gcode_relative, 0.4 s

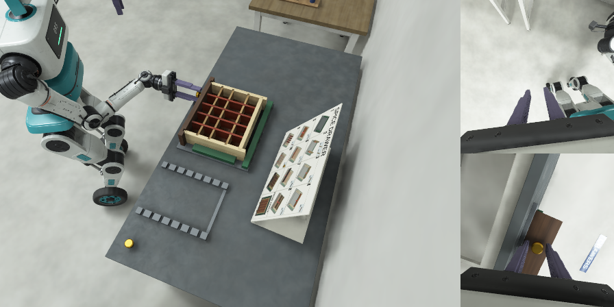R 632 -149 51, 86 -51 0, 13 22 97, 45. L 331 301 196, 0 0 -100, -9 -100 0, 34. Base. Camera 624 -1028 1021, 9 50 -86, 99 -17 0

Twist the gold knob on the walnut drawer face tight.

T1 G91 G1 X-0.2 Y-1.0 Z-1.0 A0.0 B0.0 C0.0 S45.0
